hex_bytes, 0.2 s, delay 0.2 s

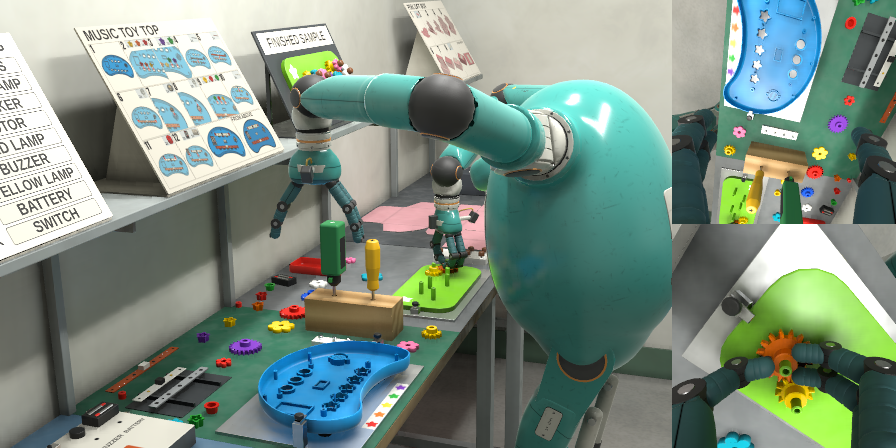R 246 649 2054, 0 100 0, 40 0 -92, 14, tips 0 -17 129, 12 15 130, -12 14 130. L -46 401 1496, 0 100 0, -98 -1 21, 126, tips 0 75 145, 12 -74 147, -12 -74 147. Base. Camera 677, -1 25 97, 100 3 0

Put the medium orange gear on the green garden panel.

7F07F9771800800800CE48007F7802800815802800821801800800800800800800000800800800800800800800800800800800800
